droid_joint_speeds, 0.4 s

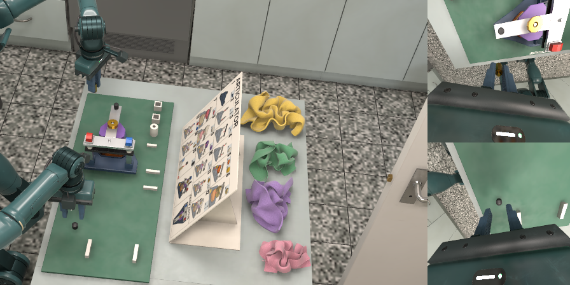R joints 82 56 -84 120 -94 92 -28, 391 -219 72, 0 0 -100, 100 1 0, 32. L joints 105 42 -89 115 -75 96 52, 385 142 189, 0 0 -100, -37 -93 0, 15. Torso joints 382. Base. Camera 672 -1226 1543, 4 66 -75, 99 6 10

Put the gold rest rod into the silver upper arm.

[0.00, 0.00, 0.00, 0.00, 0.00, 0.00, 0.00, 0.71, 0.03, -0.58, -0.08, -0.51, 0.01, -0.09, 0.68, 1.00, -0.001, 0.000, 0.000, 0.000]
